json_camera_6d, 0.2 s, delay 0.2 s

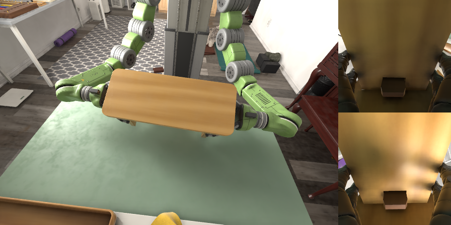R -146 -46 588, 98 15 -8, 17 -96 24, 126, tips 19 -78 143, 18 79 143, -18 74 145, -18 -74 146. L 153 1 562, -98 -16 9, -17 96 -24, 126, tips 19 78 144, 18 -79 143, -18 -74 145, -18 74 146. Base. Camera 572, 4 -67 -74
{"right": {"position": [-0.146, -0.046, 0.588], "rotation": [0.039, 0.248, 0.968, 0.169, -0.956, 0.238], "gripper": 0.126, "thumb": [0.019, -0.078, 0.143], "index": [0.018, 0.079, 0.143], "middle": [-0.018, 0.074, 0.145], "ring": [-0.018, -0.074, 0.146]}, "left": {"position": [0.153, 0.001, 0.562], "rotation": [0.045, 0.251, 0.967, -0.172, 0.955, -0.240], "gripper": 0.126, "thumb": [0.019, 0.078, 0.144], "index": [0.018, -0.079, 0.143], "middle": [-0.018, -0.074, 0.145], "ring": [-0.018, 0.074, 0.146]}, "base": [0.000, 0.000, 0.000]}

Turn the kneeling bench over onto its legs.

{"right": {"position": [-0.146, -0.043, 0.590], "rotation": [0.001, 0.487, 0.873, 0.175, -0.860, 0.480], "gripper": 0.126, "thumb": [0.019, -0.041, 0.151], "index": [0.018, 0.027, 0.150], "middle": [-0.018, 0.023, 0.151], "ring": [-0.018, -0.015, 0.150]}, "left": {"position": [0.152, 0.005, 0.565], "rotation": [0.001, 0.488, 0.873, -0.170, 0.860, -0.481], "gripper": 0.125, "thumb": [0.018, 0.038, 0.151], "index": [0.018, -0.024, 0.150], "middle": [-0.018, -0.027, 0.151], "ring": [-0.018, 0.023, 0.151]}, "base": [0.000, 0.000, 0.000]}
